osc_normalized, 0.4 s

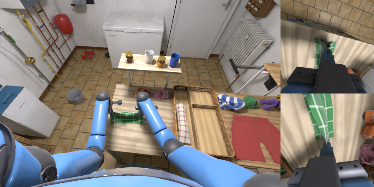R 514 34 102, 7 0 -100, 100 5 7, 2. L 496 266 101, 8 0 -100, 99 8 8, 2. Base. Head 6 54. Camera 103 7 918, 58 6 -81, 10 -99 0

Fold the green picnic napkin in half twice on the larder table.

[0.118, 0.131, 0.159, -0.003, -0.079, -0.028, 0.94, 0.159, 0.138, 0.160, 0.002, -0.069, -0.043, 0.93, 0.000, 0.000, 0.000, 0.000, 0.000]
